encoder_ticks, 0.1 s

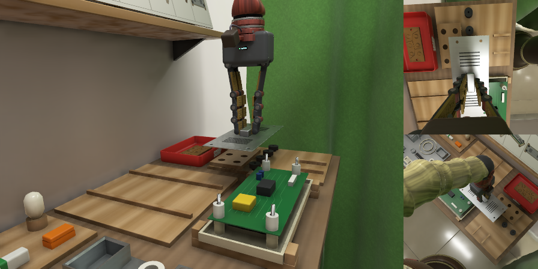R joints 33 18 33 88 -1 41 96, 510 -314 941, -1 0 -100, -78 63 0, 19. Torso joints 255. Camera 705 249 1056, -16 -96 -22, -98 18 -3
2425,2249,2429,3050,2042,2512,3141,19,255

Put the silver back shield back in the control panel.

2367,2221,2441,3083,2050,2495,3186,11,255
